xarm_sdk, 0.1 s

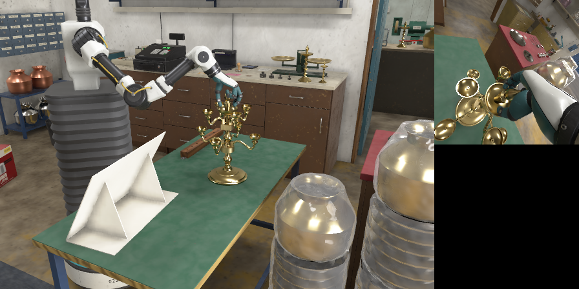R 562 -445 337, -1 -1 -100, 100 -6 -1, 44, tips 15 17 125, 24 77 126, 6 76 125, -10 40 66, -21 39 59. Base. Camera 199 -1879 740, 20 91 -37, 98 -22 -1
arm.set_servo_cartesian([562.1, -445.0, 337.5, -179.3, 0.7, 86.6])
arm.set_gripper_position(391)
arm.move_thumb(15.0, 17.2, 124.6)
arm.move_index(23.7, 76.6, 125.8)
arm.move_middle(6.4, 76.1, 125.0)
arm.move_ring(-9.8, 40.2, 66.0)
arm.move_little(-21.2, 38.8, 59.3)
base.move(0.0, 0.0, 0.0)

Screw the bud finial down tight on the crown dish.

arm.set_servo_cartesian([562.2, -445.9, 338.4, -179.7, -0.3, 112.1])
arm.set_gripper_position(392)
arm.move_thumb(15.0, 17.3, 124.6)
arm.move_index(23.9, 77.3, 125.7)
arm.move_ring(-9.8, 40.9, 66.0)
arm.move_little(-20.9, 39.0, 58.6)
